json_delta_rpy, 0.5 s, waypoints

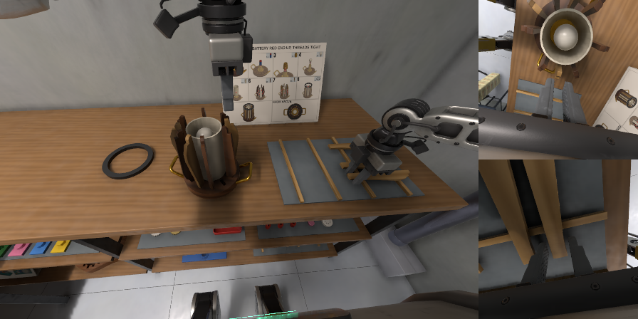R 383 -384 26, 0 -1 -100, -100 2 0, 31. L 440 -11 255, 0 0 -100, 100 4 0, 14. Base. Head -5 48. Camera 119 -7 427, 67 -6 -74, -9 -100 0

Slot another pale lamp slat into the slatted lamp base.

{"right": {"position": {"x": 0.1, "y": 0.4, "z": 0.2}, "rotation": {"roll": 0.0, "pitch": -0.1, "yaw": 0.0}, "grip": 0.00}, "left": {"position": {"x": -1.1, "y": -0.2, "z": -0.5}, "rotation": {"roll": 0.1, "pitch": 0.0, "yaw": 0.0}}, "base": {"forward": 0.1, "left": 0.0, "turn_left": 0.0}}
